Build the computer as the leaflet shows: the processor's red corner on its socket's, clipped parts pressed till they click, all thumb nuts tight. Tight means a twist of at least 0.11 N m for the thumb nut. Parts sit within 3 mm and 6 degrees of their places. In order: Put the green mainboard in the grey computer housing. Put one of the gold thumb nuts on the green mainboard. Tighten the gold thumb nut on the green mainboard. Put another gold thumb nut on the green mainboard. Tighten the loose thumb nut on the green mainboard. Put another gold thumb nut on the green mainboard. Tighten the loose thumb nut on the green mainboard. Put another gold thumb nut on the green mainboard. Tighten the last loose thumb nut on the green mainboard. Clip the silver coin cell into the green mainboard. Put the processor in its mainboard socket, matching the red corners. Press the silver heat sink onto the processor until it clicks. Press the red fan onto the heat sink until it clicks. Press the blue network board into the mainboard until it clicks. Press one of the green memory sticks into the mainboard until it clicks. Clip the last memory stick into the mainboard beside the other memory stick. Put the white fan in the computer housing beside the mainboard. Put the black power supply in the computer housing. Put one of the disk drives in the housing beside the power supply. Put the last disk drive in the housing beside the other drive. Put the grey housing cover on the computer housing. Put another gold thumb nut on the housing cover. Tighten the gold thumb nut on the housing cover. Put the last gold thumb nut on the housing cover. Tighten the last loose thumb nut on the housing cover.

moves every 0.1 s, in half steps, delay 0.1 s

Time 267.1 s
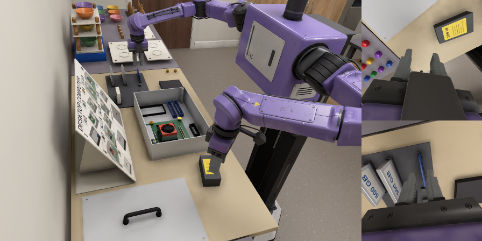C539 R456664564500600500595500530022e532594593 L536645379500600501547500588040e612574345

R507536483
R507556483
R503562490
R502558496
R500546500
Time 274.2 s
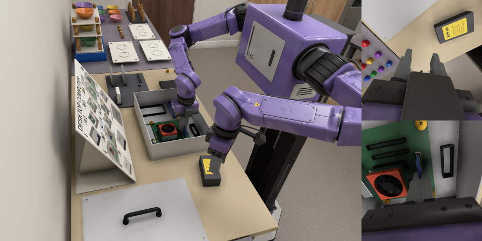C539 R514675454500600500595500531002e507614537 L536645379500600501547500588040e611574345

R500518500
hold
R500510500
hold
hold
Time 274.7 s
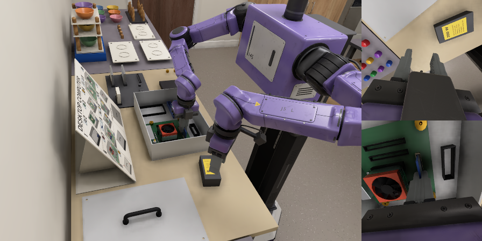C539 R514676454500600500595500532002e508615537 L536645379500600500547500588040e611574345

R500502500500502500500
R500496500
hold
hold
R500498500
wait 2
R500498500500500500514
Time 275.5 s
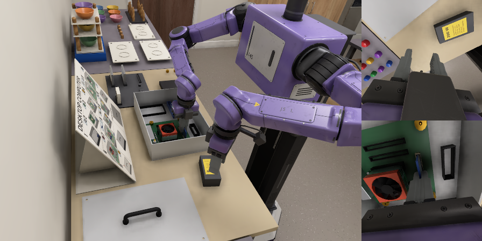C539 R514676454500600500595500531002e508615537 L536645379500600500547500588040e612574345

R500500500500500500509
hold
hold
hold
hold
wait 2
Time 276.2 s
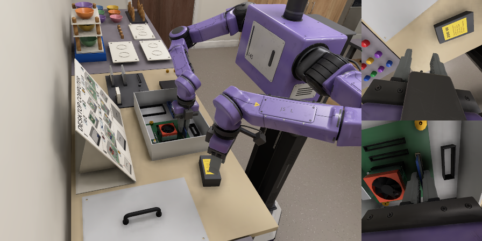C539 R514676454500600500595500531011e508615537 L536645379500600501547500588040e611574345

R501476502
R501450502e490476500
R498412501e483456500
R495390506500496500511e479442505
R473396532500482500500e483446532
R451420565502462499500e495462565
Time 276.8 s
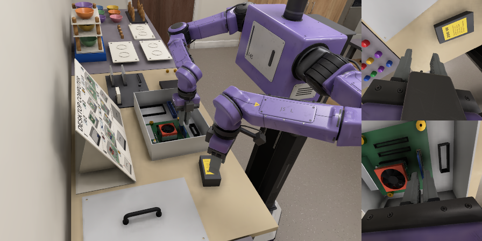C539 R514662454500600499595500532011e505606539 L536645379500600501547500588040e611574345

R428456594502444499500e510484592
R415478611502430499500e522498605
R408494619500420500500e531504608
R409498620500414500500e538506603
R408500619501410502500e541506594
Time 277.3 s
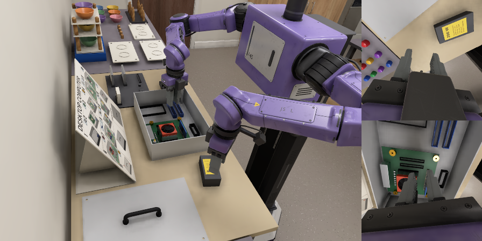C539 R499654474500600499573500569022e509605559 L536645379500600501547500588040e612574345

R411502619501408502500e543504583
R408504619501408502500e541500574
R409508620500408500500e540498565
R408512619500412500500e537500555
R411520616501418502500e534504544
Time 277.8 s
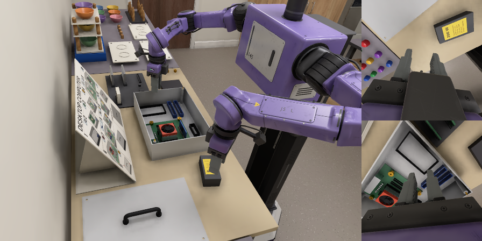C539 R480655498500600499517500598022e517605575 L536645379500600501547500588040e612574345

R417534610501426502500e530508535
R424548600501438502500e525512524
R444556573501456502500e517516513
R464554546501474502500
R484540522
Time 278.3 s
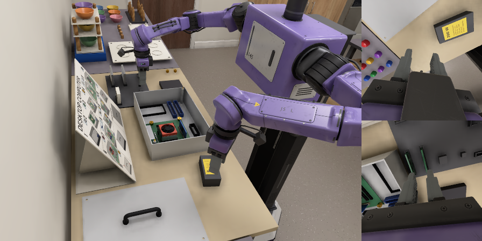C539 R465663518500600500473500596022e522608579 L536645379500600500547500588040e612574345

hold
hold
hold
hold
R506524491
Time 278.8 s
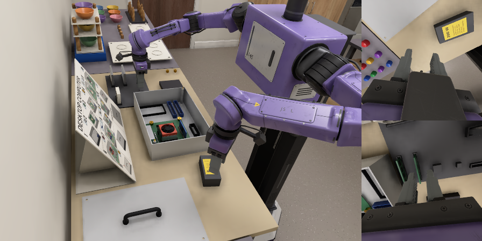C539 R463667519500600500470499595022e522608579 L536645379500600501547500588040e612574345

R513548483
R513560483499502498500
R507556490
R502542496e505520494
R502534499
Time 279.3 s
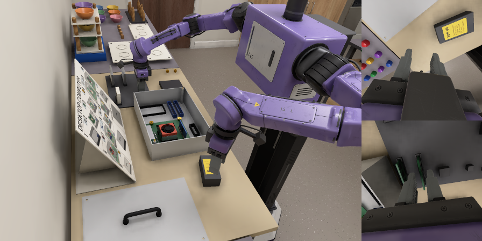C539 R465676517500600500471500596022e522611578 L536645379500600501547500588040e612574345

R502522499
hold
hold
hold
hold
R501500502500500500478
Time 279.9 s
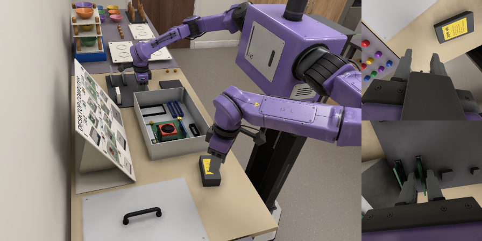C539 R465679517500600500471500596022e522613577 L536645379500600501547500588040e612574345

hold
hold
R500500500
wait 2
R500478500
R500456500
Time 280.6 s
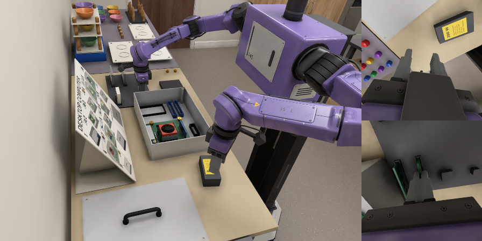C539 R465679517500600500471500596002e522613577 L536645379500600501547500588040e612574345

R500440500
R500440500e499482508
R500458500
R500476500500500500500
hold
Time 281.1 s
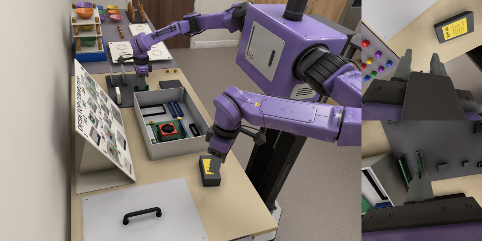C539 R465669517500600500471500596002e522610579 L536645379500600500547500588040e611574345

R500498500
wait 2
R500478500
R502454496
R514428472
R533422444
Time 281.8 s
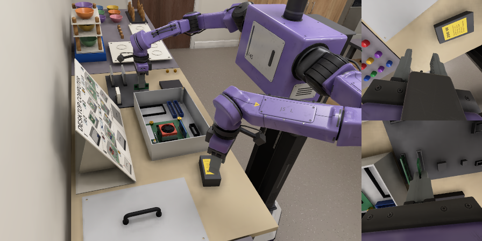C539 R465665517500600500471500596002e521607579 L536645379500600500547500588040e611574345

R551436411500498500500e472494468
R565460389e467504455
R571482377e463516438
R573494373e461516429
R575500372e461518419
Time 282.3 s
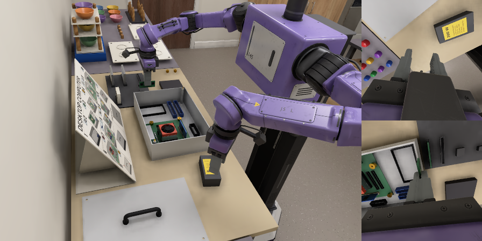C539 R476655497500600500470500595002e515608570 L536645379500600500547500588040e611574345

R575506372500498500500e464518413
R575518372e469522406
R573532376e477528403
R565554389e489538409
R554574407e502548422
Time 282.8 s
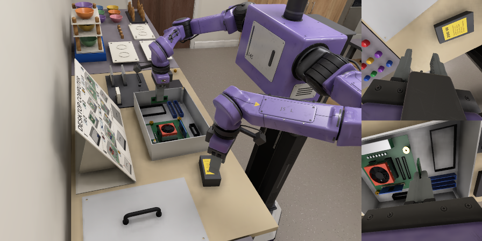C539 R491658472500600501469499595002e509612551 L536645379500600500547500588040e611574345

R537578436e510546446
R521570465e515540469
R509546486
hold
hold
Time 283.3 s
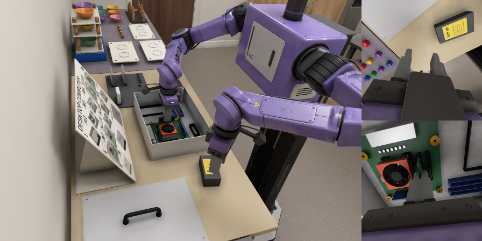C539 R498671461500600500469500595002e511619544 L536645379500600500547500588040e611574345

hold
hold
R498516501
R498530501
R498532501
